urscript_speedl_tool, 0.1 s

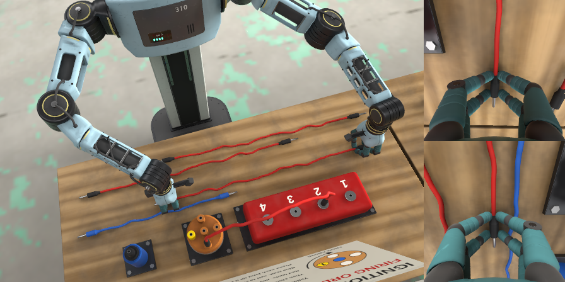R -201 1065 338, 0 100 0, 26 0 -97, 4, tips 18 -11 129, 19 10 128, -19 13 129, -19 -14 130. L 433 1065 509, 0 100 -1, -26 1 97, 4, tips 19 12 129, 19 -8 128, -19 -13 129, -19 13 129. Base. Camera 1878, -5 89 46, 100 6 0

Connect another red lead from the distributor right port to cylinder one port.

speedl(in_tool([0.000, 0.000, 0.000, 0.00, 0.00, 0.00]), a=5) # right
rq_move(255) # right
set_thumb([0.000, 0.000, 0.000]) # right
set_index([0.000, -0.012, -0.006]) # right
set_middle([0.000, -0.011, 0.002]) # right
set_ring([0.000, 0.010, -0.008]) # right
speedl(in_tool([0.000, 0.000, 0.000, 0.00, 0.00, 0.00]), a=5) # left
rq_move(255) # left
set_thumb([0.000, 0.000, 0.000]) # left
set_index([0.000, 0.010, 0.001]) # left
set_middle([0.000, 0.000, 0.000]) # left
set_ring([0.000, -0.015, -0.002]) # left
set_base([0.000, 0.000, 0.00])
